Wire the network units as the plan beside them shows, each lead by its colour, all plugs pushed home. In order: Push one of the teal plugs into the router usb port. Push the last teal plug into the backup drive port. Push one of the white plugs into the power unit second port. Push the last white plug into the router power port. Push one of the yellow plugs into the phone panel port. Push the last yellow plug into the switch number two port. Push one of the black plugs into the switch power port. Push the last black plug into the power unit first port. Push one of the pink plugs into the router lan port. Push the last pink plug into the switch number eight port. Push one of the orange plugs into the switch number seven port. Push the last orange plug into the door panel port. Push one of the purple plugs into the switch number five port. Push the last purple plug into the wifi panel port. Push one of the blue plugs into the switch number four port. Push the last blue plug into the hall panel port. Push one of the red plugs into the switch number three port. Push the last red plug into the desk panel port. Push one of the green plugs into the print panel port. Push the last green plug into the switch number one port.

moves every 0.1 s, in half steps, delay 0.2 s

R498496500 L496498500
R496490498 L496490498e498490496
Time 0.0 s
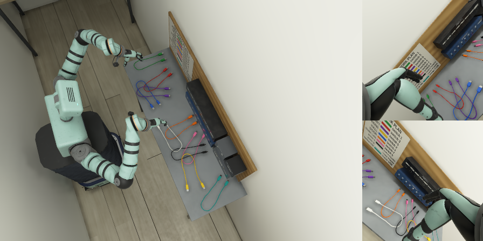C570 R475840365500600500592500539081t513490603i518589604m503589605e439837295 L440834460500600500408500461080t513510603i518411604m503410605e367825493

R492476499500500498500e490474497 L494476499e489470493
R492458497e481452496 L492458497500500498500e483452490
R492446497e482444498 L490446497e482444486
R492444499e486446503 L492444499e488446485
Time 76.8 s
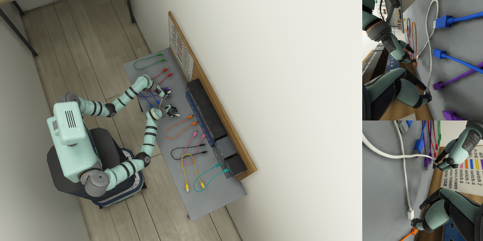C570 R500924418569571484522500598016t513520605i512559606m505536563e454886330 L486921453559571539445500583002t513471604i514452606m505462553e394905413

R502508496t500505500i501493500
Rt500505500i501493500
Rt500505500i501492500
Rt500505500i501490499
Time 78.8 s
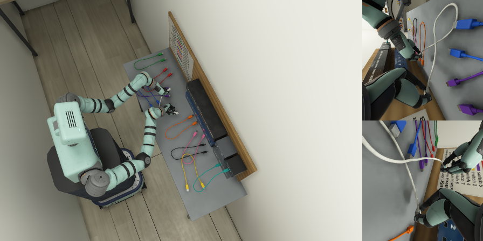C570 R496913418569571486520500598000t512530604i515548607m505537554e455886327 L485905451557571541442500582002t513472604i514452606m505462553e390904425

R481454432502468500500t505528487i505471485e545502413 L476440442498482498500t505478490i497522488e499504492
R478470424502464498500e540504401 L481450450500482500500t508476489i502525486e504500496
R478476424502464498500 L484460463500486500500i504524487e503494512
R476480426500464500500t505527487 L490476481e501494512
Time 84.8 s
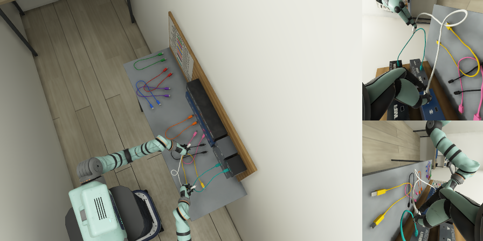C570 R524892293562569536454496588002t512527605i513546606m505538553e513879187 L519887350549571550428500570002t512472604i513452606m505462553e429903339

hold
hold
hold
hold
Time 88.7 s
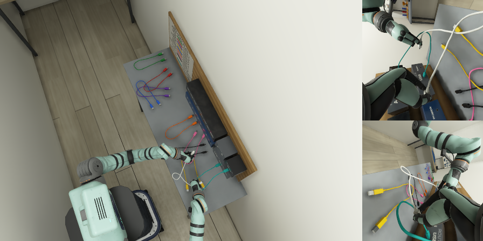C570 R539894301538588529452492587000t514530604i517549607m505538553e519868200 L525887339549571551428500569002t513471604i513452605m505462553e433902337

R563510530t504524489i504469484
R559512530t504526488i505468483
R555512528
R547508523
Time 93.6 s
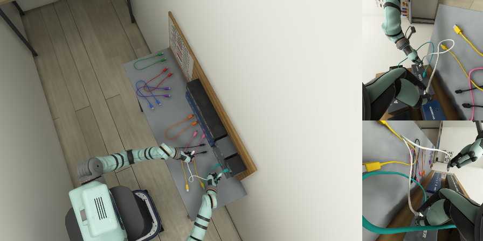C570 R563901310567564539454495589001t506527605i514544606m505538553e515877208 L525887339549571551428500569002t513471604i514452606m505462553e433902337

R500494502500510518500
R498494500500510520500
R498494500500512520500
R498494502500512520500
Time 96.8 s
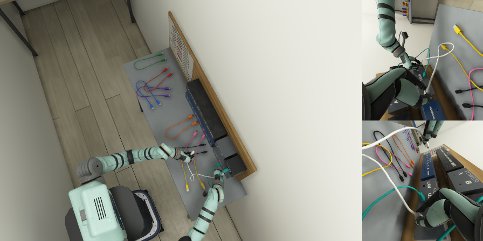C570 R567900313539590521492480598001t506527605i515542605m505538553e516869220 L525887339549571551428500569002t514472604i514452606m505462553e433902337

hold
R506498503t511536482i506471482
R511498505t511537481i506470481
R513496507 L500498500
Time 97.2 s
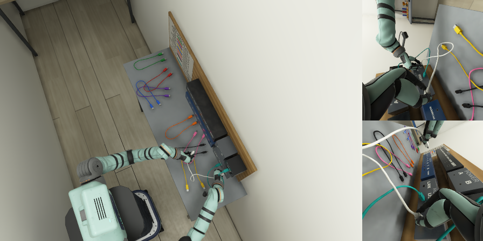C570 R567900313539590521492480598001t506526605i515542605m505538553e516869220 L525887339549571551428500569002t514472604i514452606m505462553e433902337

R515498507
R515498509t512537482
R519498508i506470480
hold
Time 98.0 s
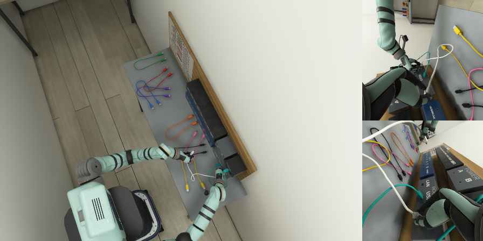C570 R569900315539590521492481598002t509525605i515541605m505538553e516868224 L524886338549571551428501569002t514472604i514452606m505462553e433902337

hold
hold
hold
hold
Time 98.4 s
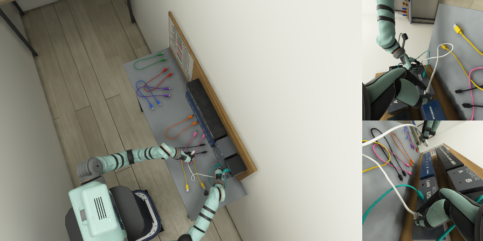C570 R569900314539590521492480598001t507525605i515541605m505538553e516868222 L525887339549571551428500569002t514472604i514452606m505462553e433902337

hold
hold
R500498496t506521494i503483492 L509482487498508502500
R499498494t501500500i500499500 L521466474496518502500
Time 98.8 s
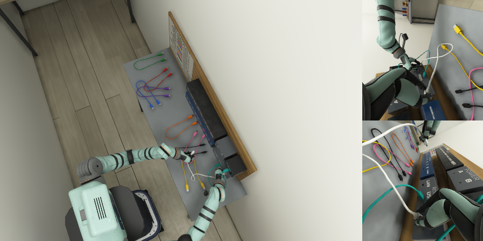C570 R569900314539590521492480598001t506526605i515541605m505538553e516868222 L525887339549571551428500569002t514472604i514452606m505462553e433902337

R499498492t500499500i500501500 L534450462494526503500
R499496490t500498500i500501500 L539438454494530503500
R493484489t500498500i500500499 L541434450494534503500t501487496i502514495
R480470486t500499500i500498499 L545440453492534503500t501485494i502516493
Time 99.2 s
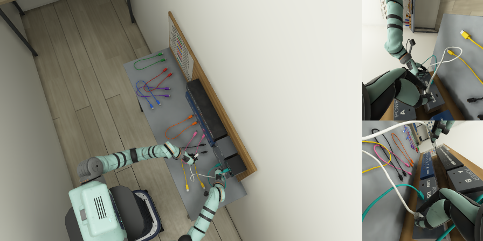C570 R569900314539590521492480598005t506524605i514545606m505538553e516869220 L532877331555574539441502581002t514472604i514452606m505462553e443893339

R455472476 L555456470494528501500t502482493i503519491e547436507
R430482467t501502500i500499500m500500501 L563476491496520498500t502480492i503521490e539440508
R416488460t504505500i500503500m500498503 L562494512498510498500t503477490i505523488
R407492455t505507500m500498506 L557506524t503475489i505525487
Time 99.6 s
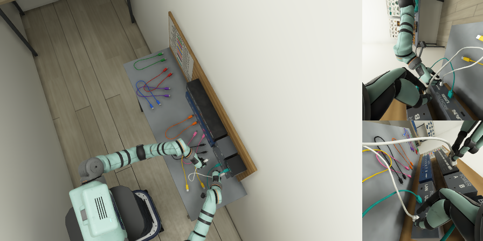C570 R560895309539589521492480598005t506523605i514543605m505538553e518870211 L545868324560576523459504591001t514472604i513453605m505462553e453879340

R403494454t505506500i499503500m500499506 L545506526
R401494454m500501506 L532504519
R403490454498500500500m500501503 L515500511
R415482456498500498500t501501499m500500502 L502498504
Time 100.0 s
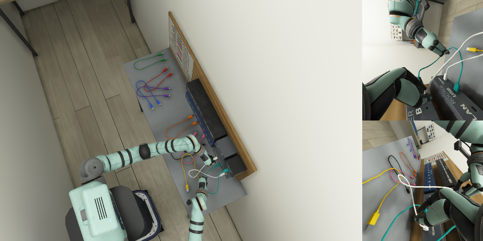C570 R540894299540589521492480598000t511530605i514547605m505536560e516874197 L555870329561576522461505592001t514471604i514453605m505462553e458872339

R460458462493502489500m500500501 Lt502478491i504522489
R512436465488504479500t501501500m500500501 Lt501486495i503515494
R545426469485504475500 Lt501489496i502512495
R559426472487504473500
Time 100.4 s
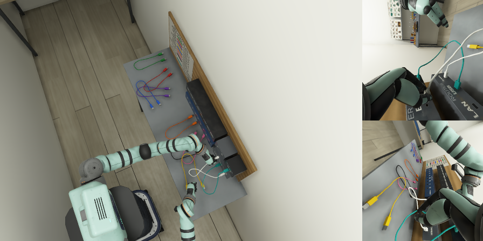C570 R532885291548586517493485599000t512531604i513547605m505536562e517870190 L556870329561576523460505592001t514471604i515453606m505462553e459872339

R560428474487504473500
R556432476487504473500
R544442481490504479500
R533456487492504485500
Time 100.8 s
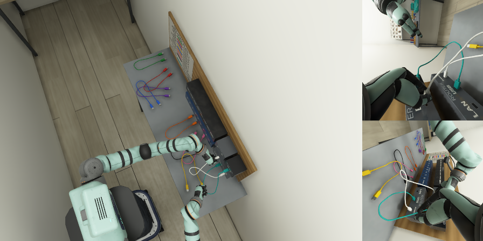C570 R546870285565576507494496600000t513532605i513547605m505536562e521858189 L556870329561576523460505592002t513472604i514453605m505462553e459872339

R516476494497502490500
hold
R498496500
hold
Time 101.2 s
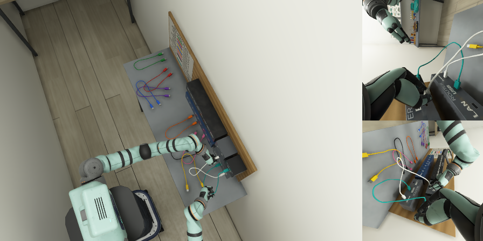C570 R551865283570571504495500600000t513532605i513547605m505536562e521854189 L556870329561576523460505592002t513472604i514453605m505462553e459872339

hold
hold
hold
hold
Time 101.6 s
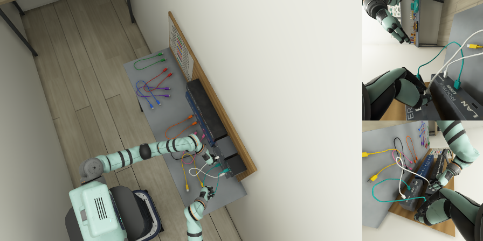C570 R551865283570571504495500600000t513532605i513547605m505536562e521854189 L556870329561576523460505592002t513472604i514453605m505462553e459872339

R498498502
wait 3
L498498500496500504500
L500498502493500509500
L500498504493500509500
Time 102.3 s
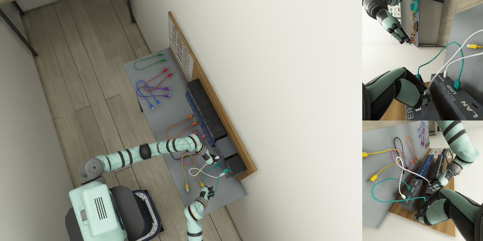C570 R551865283570571504495500600000t513532605i513547605m505536562e521855189 L556870329561576522460505592002t513472604i514453605m505462553e459871339

L502496504493500509500
L504496504
L507496505
L507496505500498500500
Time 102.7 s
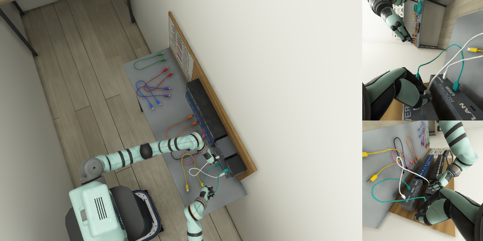C570 R551865283570571504495500600000t513532605i513547605m505536562e521855189 L557870330555581518460507591002t513472604i514453605m505462553e461867338

L506494503
Lt501487496i502513495
R498498500 Lt500484495i502515494
Lt501482493i503518492
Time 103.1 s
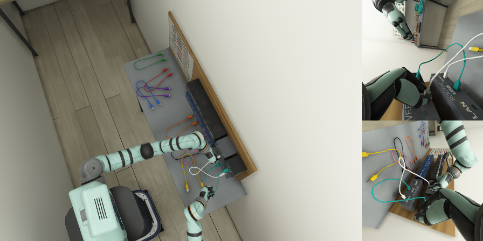C570 R550865283570571504495500600000t513532605i513547605m505536562e521855189 L559870330555581518459507591002t514472604i514453605m505462553e462865338

Lt501479492i504520491
Lt501477490i505523488
Lt501475489i505525487
Lt502473486i506528484
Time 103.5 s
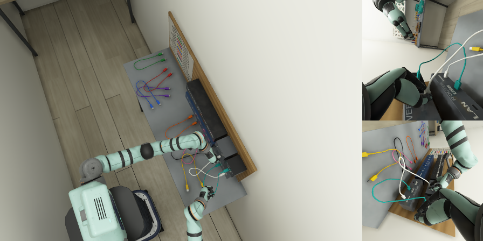C570 R551865283570571504495500600000t513532605i513547605m505536562e521855189 L559870330555581518459507591001t515471604i513453605m505462553e462865338

L503500506500502500500t502471485i506530482
L507500507502502498500t502470485
L511500509502502498500t501471485
L513500513502502498500
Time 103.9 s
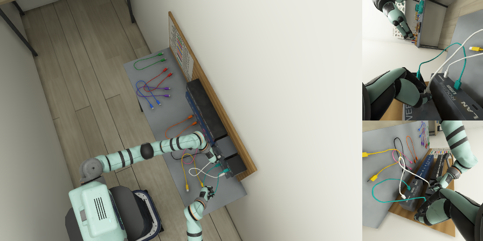C570 R550865283570571504495500600000t513532605i513547605m505536562e521855189 L559870331555581518460507591000t515470604i514453605m505462553e462864338

L515500512
L515502511500502498500
hold
hold
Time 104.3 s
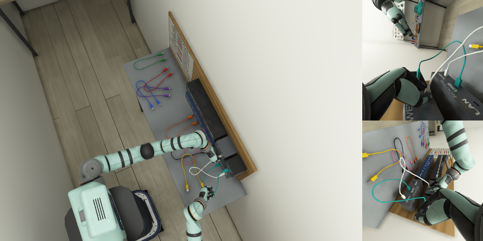C570 R550864283570571504495500600000t513532605i513547605m505536562e521855189 L561870332557581517462507592000t517470604i514453605m505462553e463861337

L502502504
L494502501
Lt500471485i506531481
hold
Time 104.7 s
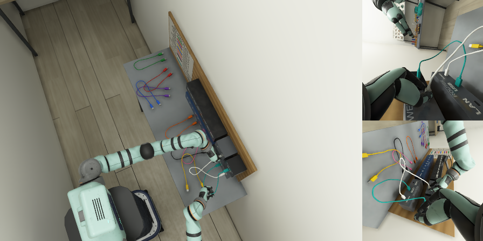C570 R550865283570571504495500600000t513532605i513547605m505536562e521855189 L561870332557580517462507592000t517470603i514453605m505462553e463863338

hold
L498500502
R497504490498506500500 Lt500484494i503517493
R495516470498514500500 L498498502t501500500i501500500
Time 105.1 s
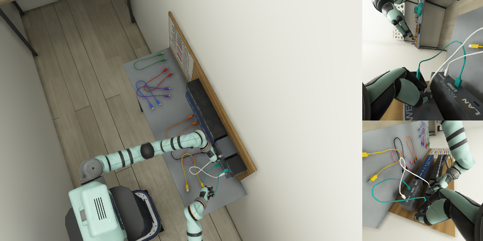C570 R550865283570571504495500600000t513532605i513547605m505536562e521855189 L561870332557580517462507592000t517470604i514453605m505462553e463863338

R493528448500524500500 Lt500501500i500499500
R491538433500530500500 Lt500502500i500499500
R490542423500534500500 L492490499t499502500i499499500
R492542418500538500500 L481472496t500502500i500498500
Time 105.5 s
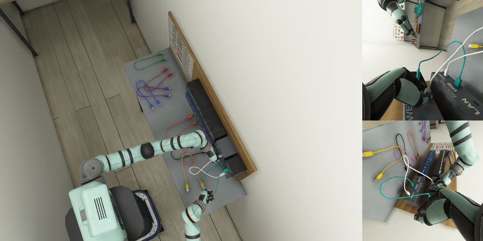C570 R550870274570571494508500600000t513532605i513547605m505536562e519857182 L561870332557580517462507592003t517472604i514450606m505462553e462863338

R490544419498538500500 L463460488t497492498i502511496m500501509
R488546421498538500500 L437460476t498485495i503517493m500501506
R490544421498538500500 L418476466502500500500t498482494i503519492m500500502
R491542416498538500500 L408500463502498500500t498502502i499495502m500500504e461566512
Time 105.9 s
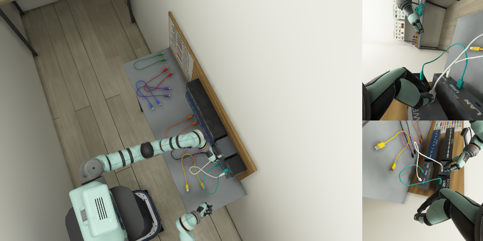C570 R548880256566571476535500594000t513532605i513547605m505536562e515861171 L555865330557580517462507592000t516470603i514454604m506463557e460868341

R492538426498532500500 L410530467502496498500t498502502e450578505
R494530442498526498500 L419560474504494498500t499500500i500499500e442586500
R496518464498518500500 L427576479506492497500t501485494i502515494m500500499e435586493
R497506486500508500500 L432582481506492497500t500496499i500502499m499500500e430584485
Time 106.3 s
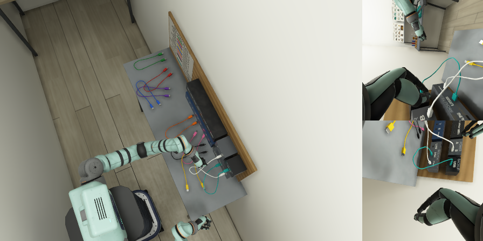C570 R546889239558571460557500582000t513532605i513547605m505536562e510863163 L536867322559578521459506591000t513468604i514454605m506464562e448885342

L432580481506492495500t501489496i500509496m500500498e424578480
L429582479506492495500t503482492i500515491m500500497e417576472
L431582479506492497500t503483492i502516492e414568467
L436580480506492497500t503485493i503514493m500500497
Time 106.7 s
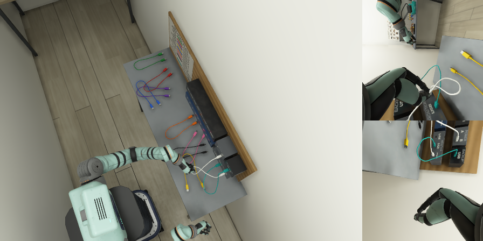C570 R546891236555571457562500579000t513532605i513547605m505536562e509864162 L522885318560575529454503589000t512465603i515457604m505464561e431902338

L442572484506492497500t504487494i503512494m500500497
L452558487506494497500t502505502i499495502m500500504
L467536491504496498500t503500500i500499500
L486514497t503493498i501506498m500500502
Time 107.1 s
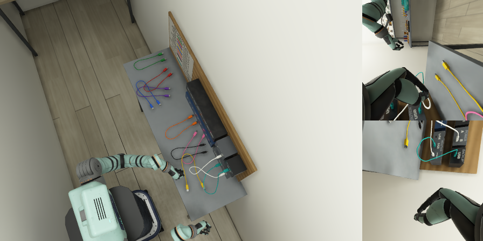C570 R546891236556571457562500579000t513532605i513547605m505536562e509864162 L509902314560572536448501586000t510464602i514458603m505463557e413913331

L496502500t501502501i499498501m500500502
hold
hold
hold
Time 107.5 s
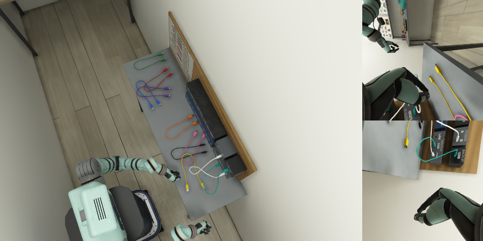C570 R546891236556571457562500579000t513532605i513547605m505536562e509864163 L506906314560571537447500585000t512466603i514455605m505464561e410914330

hold
hold
L498498502
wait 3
B500502500
B500510500
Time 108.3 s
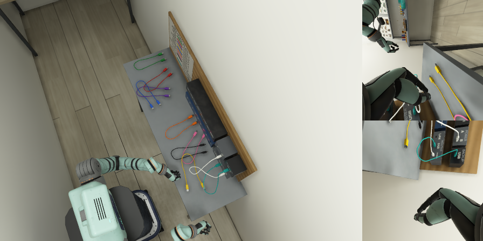C570 R546891236556571457562500579000t513532605i513547605m505536562e509864163 L506906314560571537447500585000t512467604i513453605m505464562e410914331

B501521500
B501532500
B501542500
B501550500
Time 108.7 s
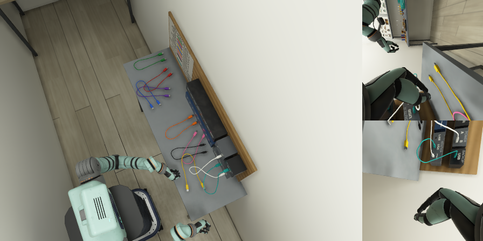C570 R544892240555571457562500579000t513532605i513547605m505536562e506864171 L504906319560571537447500585000t512467604i513453605m505464562e406914339

B501556500
B501562500
B502565500
B502565500
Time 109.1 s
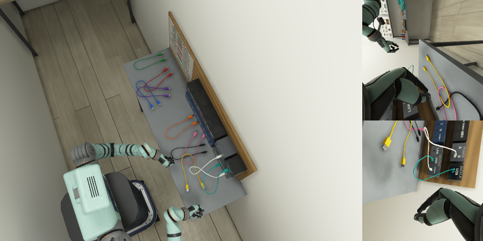C570 R534891262556571457562500579000t513532605i513547605m505536562e495864193 L494906341560571537447500585000t512467604i513453605m505464562e396914361

B501565500
B501562500
B502558500
B502551500
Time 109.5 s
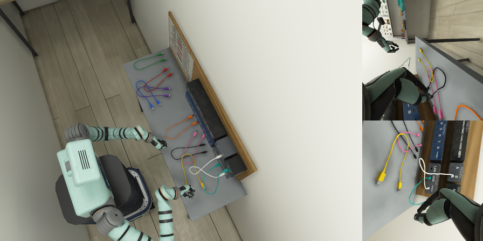C570 R522891289555571457562500579000t513532605i513547605m505536562e484864218 L482906367560571537447500585000t512467604i513453605m505464562e385914386

B501543500
B500533500
B500522500
B501511500
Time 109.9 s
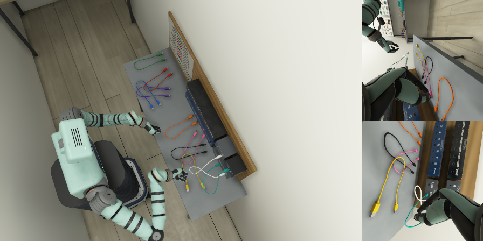C570 R513891309556571456562500579000t513532605i513547605m505536562e476864235 L473906387560571537447501585000t512467604i513453605m505464562e377914404

hold
hold
hold
hold
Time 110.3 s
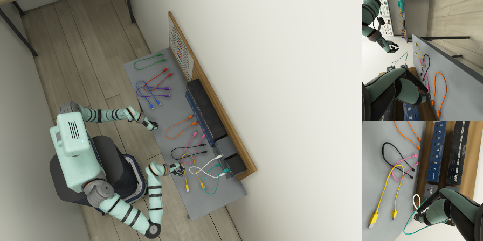C570 R511891312556571457562500579000t513532605i513547605m505536562e474864238 L472906390560571537447500585000t512467604i513453605m505464562e376914406

hold
R483506494500510500500
R474522481500520500500
R475534476500528500500
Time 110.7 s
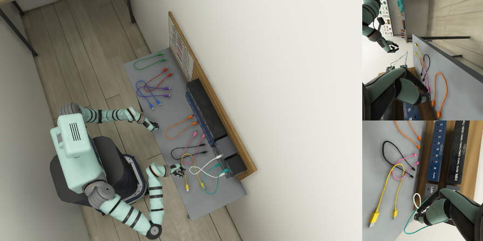C570 R511891311555571456562500578000t513532605i513547605m505536562e474865238 L471906390560571537447500585000t512467604i513453605m505464562e376914406

R484538478500536500500
R496540480498538500500
R505540485498538498500
R509540487500538498500
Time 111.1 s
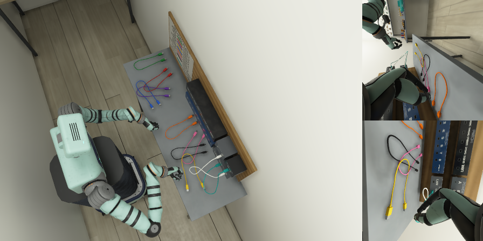C570 R507900306543571445579500562000t513532605i513547605m505536562e472875242 L472906390560571537447500585000t512467604i513453605m505464562e376914406

R511540489500538500500
R523542494500538500500
R536544498500536498500e499530546
R543538506500530498500e511508545
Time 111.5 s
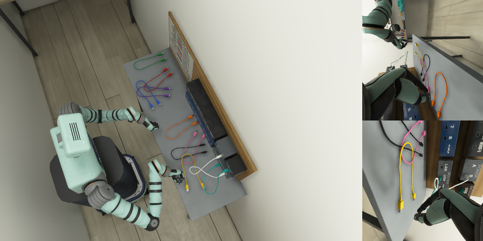C570 R509909303526571435593500537000t513532605i513547605m505536562e469887250 L472906390560571537447500585000t512467604i513453605m505464562e376914406

R543530510500522500500e516496541
R527514509500512500500e513492525
Re507496507
hold
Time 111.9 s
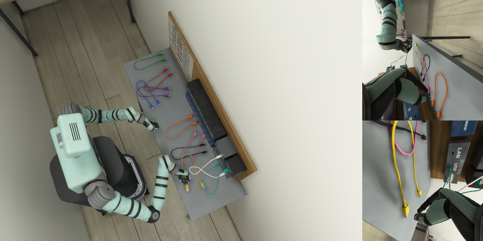C570 R518918304511571430599500516000t513532605i513547605m505536562e471888259 L472906390560571537447500585000t512467604i513453605m505464562e376914406

R498496498
hold
hold
hold
